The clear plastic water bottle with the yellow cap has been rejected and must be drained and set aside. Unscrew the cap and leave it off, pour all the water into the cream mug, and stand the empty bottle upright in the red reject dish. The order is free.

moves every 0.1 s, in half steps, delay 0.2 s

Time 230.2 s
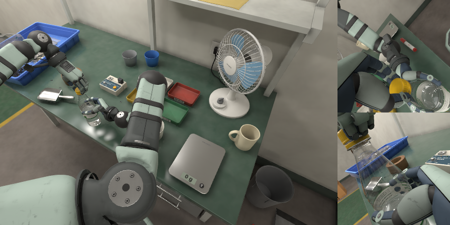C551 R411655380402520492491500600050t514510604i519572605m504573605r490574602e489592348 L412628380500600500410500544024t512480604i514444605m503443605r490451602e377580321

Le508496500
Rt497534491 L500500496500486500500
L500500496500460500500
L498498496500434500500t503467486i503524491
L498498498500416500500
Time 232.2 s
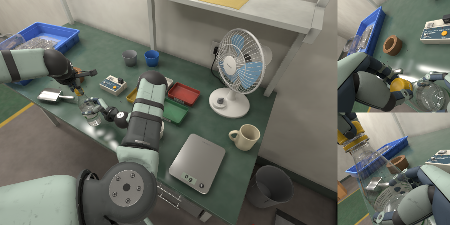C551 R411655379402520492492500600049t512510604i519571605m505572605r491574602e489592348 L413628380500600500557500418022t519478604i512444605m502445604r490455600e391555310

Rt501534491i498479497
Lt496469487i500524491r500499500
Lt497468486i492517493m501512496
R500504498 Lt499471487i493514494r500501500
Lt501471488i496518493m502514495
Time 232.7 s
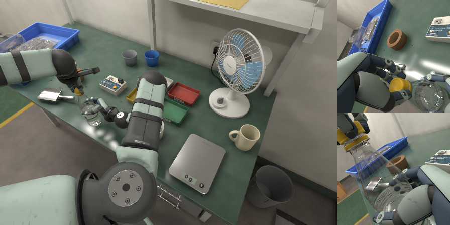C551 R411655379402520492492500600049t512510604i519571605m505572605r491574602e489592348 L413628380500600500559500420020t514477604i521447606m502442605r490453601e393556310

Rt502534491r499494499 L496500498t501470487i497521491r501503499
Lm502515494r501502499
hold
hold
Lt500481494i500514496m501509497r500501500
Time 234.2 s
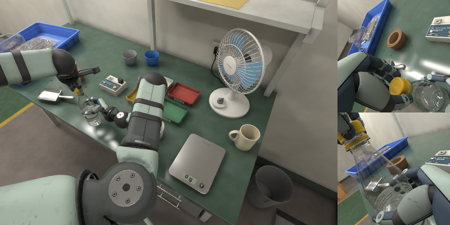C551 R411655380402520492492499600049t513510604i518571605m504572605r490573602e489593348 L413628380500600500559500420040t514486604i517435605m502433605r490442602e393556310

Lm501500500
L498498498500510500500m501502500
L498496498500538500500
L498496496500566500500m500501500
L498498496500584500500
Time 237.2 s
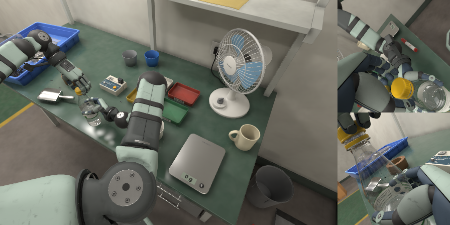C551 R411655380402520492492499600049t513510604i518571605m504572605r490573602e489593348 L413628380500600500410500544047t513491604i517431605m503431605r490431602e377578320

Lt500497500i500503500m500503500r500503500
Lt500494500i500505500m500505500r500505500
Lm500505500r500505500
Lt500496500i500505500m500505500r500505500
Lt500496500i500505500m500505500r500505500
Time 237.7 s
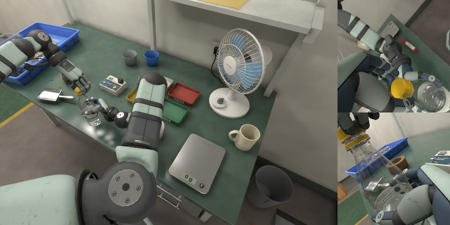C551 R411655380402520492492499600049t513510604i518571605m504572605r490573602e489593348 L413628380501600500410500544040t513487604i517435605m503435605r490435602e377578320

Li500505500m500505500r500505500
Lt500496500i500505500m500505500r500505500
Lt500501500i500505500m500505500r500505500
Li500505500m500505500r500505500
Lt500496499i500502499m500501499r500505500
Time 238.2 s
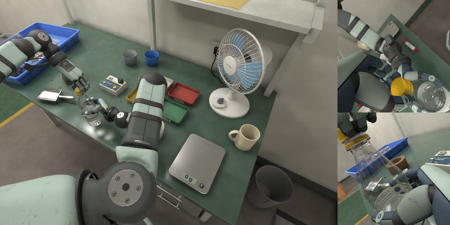C551 R411655380402520492492499600049t513510604i518571605m504572605r490573602e489593348 L413628380501600500410500544028t513483604i517442606m503443605r490443602e377578320

Rt501534491 Lt501481496i500508498m500503499
Lt503469490i500514495m500506497
L498498496500490500500t504465486i500519493m500509496
R498502496498502498500 L498498496500466500500t503469488i499518493
R498500496 L500498496500440500500t502477493i498515495m501510497r500502500
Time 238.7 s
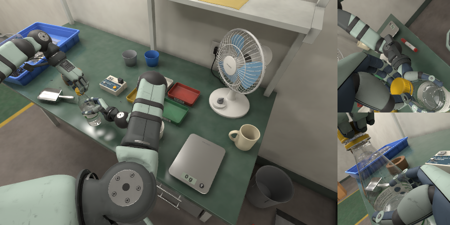C551 R411655380402520492492499600049t513510604i518571605m504572605r490573602e489593348 L413628380500600500410500544024t513480604i518443605m503443605r490448602e377578320

R498498496498504498500 L498498496500420500500t502478493
R498498496498506500500 L500498496500408500500
R498498496500506500500 L500498496500402500500e445450463
R500498496500506500500 L502498496502402500500t502473491i500516495
R500498498500506500500 L500498498502402500500t503470489i500518494m501511496
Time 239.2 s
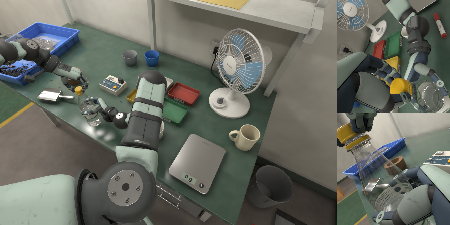C551 R410654380402520495495500600049t512510604i518571605m503572605r490573602e489592348 L413628379500600499402500479024t513480604i517444605m503443605r490450602e364562313

R500498498500506500500 L500498498500402500500t504467486i499520493m501512495
R500498498500506500500 L500498500500402500500m500513495
L502498500500402500500t504468487
R502498498500504500500 L502500500500402500500
R502498498500506500500 L500500498500400502500e588498514
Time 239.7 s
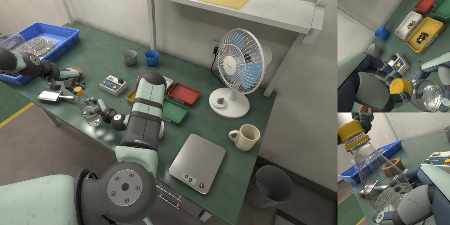C551 R410654379402520500500500600049t512510604i518571605m503572605r490573602e489593348 L413627380501600500457500410023t512479604i517444605m503443606r490450602e360552306

R500500498500506500500 L500500498500400502500
R500500498500506500500 L500500498500406500500
L500500498500422500500
R500498498498504500500 L498498498500444500500
L496494496500470500500t502473489i500519493
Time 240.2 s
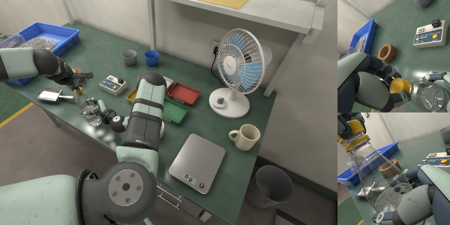C551 R411654379402520505505499600049t512509604i518571605m503572605r490573602e489593348 L413627380500600500543500410023t513478604i517444605m502443606r490450602e383551308

L496490496t501479493i500515495m502511496
Rt504535491
R498500498
hold
hold
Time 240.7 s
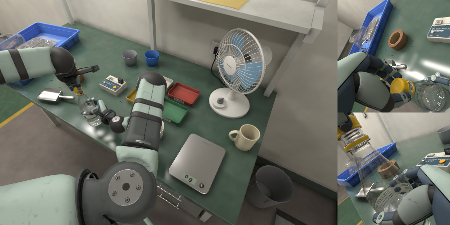C551 R411654380402520506506500600049t512509604i518570605m503571605r490573602e489593348 L413626380500600500560500420024t513479604i518444605m503443606r490450602e393554309

L498490498500508500500
L498480498500516500500
L496470496500524500500
L494466502500528500500
L479476530500532500500
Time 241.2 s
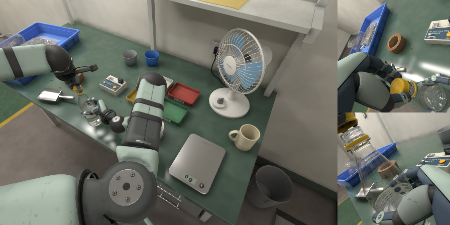C551 R411654380402520506506500600049t512509604i518571605m503571605r490573602e489593348 L413623380500600500551500414024t513479604i518444605m503443606r490450602e389551308

R500496496 L463492557500534500500
R502478500502500502500 L447506575500532500500
R510456502506502504500 L441516581502530498500t501476492i499515495
R532446511506508500500 L447538573502528498500t502473490i499517494m501512495
R558448519502514496500t504536489i500478496m500486497r500494500 L459560561502526500500t502470488i499519493m501513495
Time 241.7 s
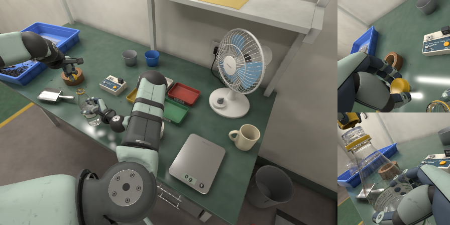C551 R411652380402519506506499600046t512511604i517569605m503571605r489572602e489592348 L404621394500600499526499403024t513479604i518444605m503443606r490450602e382552309

R580458527498522492500 L473580540500522500500t503468486i499520492m501514494
R591470532494526490500 L488592518500516500500
R595474534494526488500 L496602504502510500500t502471489i499518494m501513495
R597476534494526486500 L500606500502508500500t501478493i500514496m501511496
R595476534494528486500 L498606496502508500500
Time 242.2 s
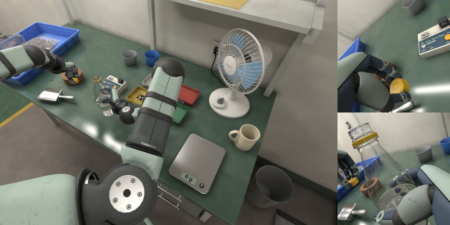C551 R430642388406525523524499597045t513511604i518568605m503570605r489571602e501579344 L397640406500600499506499400023t513479604i517444605m503443606r490450602e377567317

R593476534494528488500 L498598496502508498500
R593476534494528488500e529448464 L496588496500506498500
R593478532494528486500e519448466 L498576496500504500500
R596478528494528484500e517452464 L500558496
R598476522492530484500 L500544496
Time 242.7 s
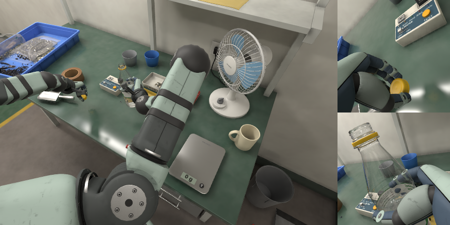C551 R457636398418537544547500588045t513511604i518568605m503570605r489571602e513564335 L397667406500600499500499400023t512480604i519445605m504443606r490450602e376584321

R598476510492532484500 L500530496
R596474500492534484500 L500522496
R594478490492536484500 L498516496
R592478482492536482500 L498512494
R586482473492534482500t502536489i500479496m501487497r501494499
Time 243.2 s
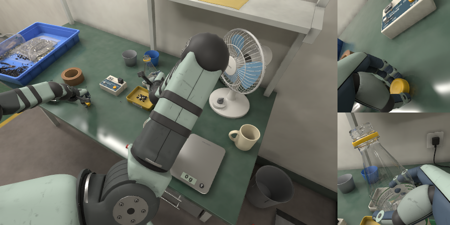C551 R484631403440551562571498571045t513511604i518568605m503570605r489571602e518552324 L397678406500600500499500400023t512480604i519445605m504443606r490450602e378594322

R585482467492534482500
R583484461492534484500 Lt503477492
R581484455492534482500
R581486451490534482500 Lt503473490i498515494m500512495
R579486451490534482500 Lt503475492i498514495m500511496
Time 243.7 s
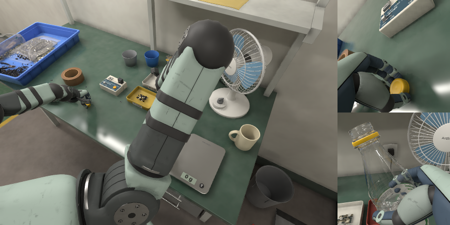C551 R509628395470562572589490545045t513511604i518568605m504570605r490571602e516543316 L397679406500600500499500400023t513480604i519445605m504443605r490450602e378595322

R581488451490534482500 Lt503474491i499515495
R581492449490534482500 Lt503471488i499517494m501512495
R581496445492534484500 Lt503467486i499519493m501513495
R577500439492534484500
R577506435490534484500 Lt503468487
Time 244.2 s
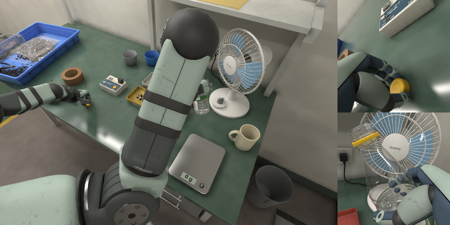C551 R534625381506570571596477514045t513511604i518568605m504570605r490571602e508539316 L397679406500600500499500400023t514479604i517445605m503443605r490450602e378595322

R577514431490532484500 Lt502471489i500517494
R575520429492528484500 Lt502470488i500518494
R571522427494526486500 Lt502468486i500519493
R567526423494526488500
R563528421494524488500 Lm501513494
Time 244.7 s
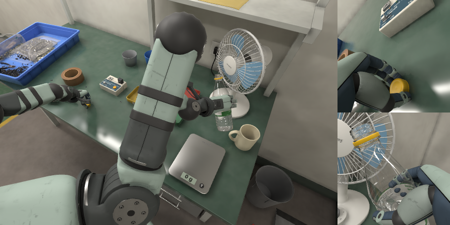C551 R556630363534572560593465490045t513510604i518568605m504570605r490571602e506545324 L397679406500600500499500400023t514479604i518445605m503443605r490450602e378595322

R559532421494522490500e523554532
R557534423494522490500e530560529
R557536423494522490500e513568536
R555536427494520490500e505570538
R547530435494518492500t501537489r500494500e512562524 L498500498
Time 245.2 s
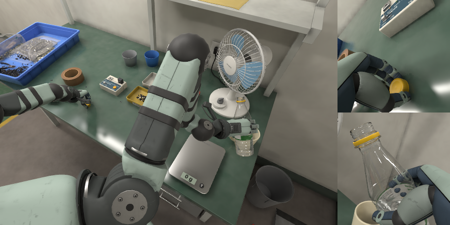C551 R572638344551571549586456474045t513510604i518568605m504570605r490571602e511556331 L397679406500600500499500400022t513479604i518445605m502443605r490450602e378595322

R539524443496516492500 Lt501472489i498517494
R533518451496512494500 Lt502469487i498519493m502514494
R529514460496510496500
R516506476 Li500519493
hold
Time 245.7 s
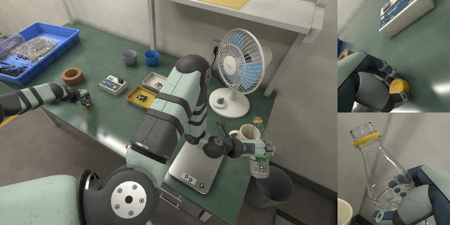C551 R585646329562568539579449464045t513510604i518568605m504570605r490571602e515572337 L397679406500600500499500400023t513479604i517445605m503443605r490450602e378595322

R496496498
Lt502472489i498517494m500513495
Lt503469487i498519493m500514495
hold
R498500498494500498500 Lt501483495i499510497m501508497
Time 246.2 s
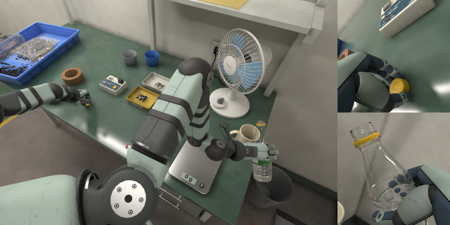C551 R586647327563568537578449463045t513510604i518568605m504570605r490571602e517574336 L397679406500600500499500400023t512479604i519445605m504442605r490450602e378595322

R500504496486500498500 Lt500501500i499500500m501500500
R504506494480500496500 Li500499500r500499500
R510508490474500496500 Lm500499500
R514510488468502495500 Lt500499500i500499500m500498500r500498500
R518512486464502495500 Li500498500r500498500
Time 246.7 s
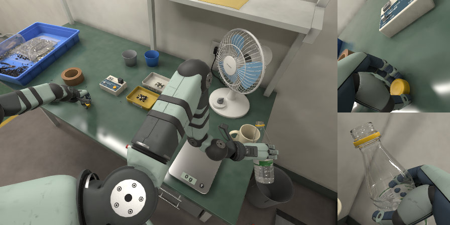C551 R588649326565571528576442471045t513510604i518568605m504570605r490571602e516576337 L397679406500600500499500400027t512482604i519444605m504442605r490449602e378595322

R514514486464500493500 L498492496t500503499i500494500m500494500r500494500
R510514488464500493500 L498476496t501507500i499489500m499490500r500491500
R504512490466500495500 L496456496t501509500i499488500m499489500r500487500
R500508492470500495500 L498442492t500508500i499491500m500492500r500489500e486460498
R498502494476500496500 L498432486t500504500m500497500r500490500e480452496
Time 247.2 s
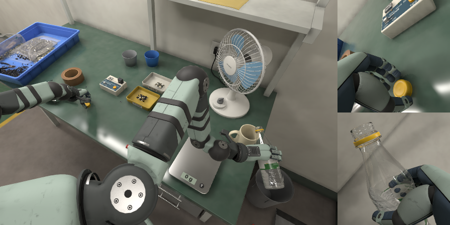C551 R592653323568573506573433489045t513510604i518568605m504570605r490571602e516581339 L397676406500600500499500400039t512486604i519436605m504434605r490442602e378593322

R498500496480500496500t500537489i499480497 L494428478
R496498496482500498500 L493428468r500496500
R496498498484500498500t503538489i499479496r500495500 L493434456
R498494498486500498500 L493440454
R498492498488500498500 L495450458
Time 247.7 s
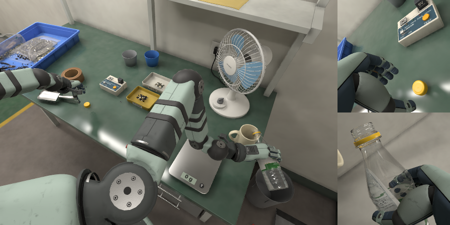C551 R592654322570570491571430503046t513510604i517568605m504570605r490571602e514586341 L396658401500600500499500400050t513492604i518429605m503429605r489429602e371577319

R498492500490500498500 L497460464
R498492500490500498500 L497468470
R498492498492500500500 L496480480
R498492498492500500500 L498492490
R496492498492500498500
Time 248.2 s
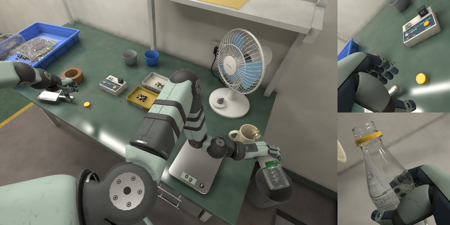C551 R592653322572568484570429510045t515510604i517568605m504569605r490571602e512586342 L395647391500600500499500400050t513492604i518429605m503429605r489429602e364564314

R496492500492500498500
R498492500492500498500 L498498498
R498490500492500498500
R498490498492500500500
R498490498492500500500
